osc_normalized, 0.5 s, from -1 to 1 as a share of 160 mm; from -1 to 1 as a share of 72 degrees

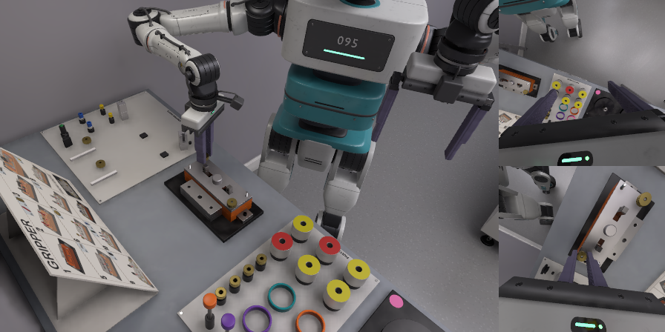R 346 -288 929, 0 0 -100, 99 -15 0, 23. L 407 167 1175, 0 0 -100, 0 100 0, 128. Base. Camera 1012 -13 1613, -69 -15 -71, -29 95 8

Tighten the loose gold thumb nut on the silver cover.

[-0.004, 0.001, -0.001, 0.000, -0.001, -0.125, 0.40, 0.000, 0.000, 0.000, 0.000, 0.000, 0.000, -1.00, 0.000, 0.000, 0.000]
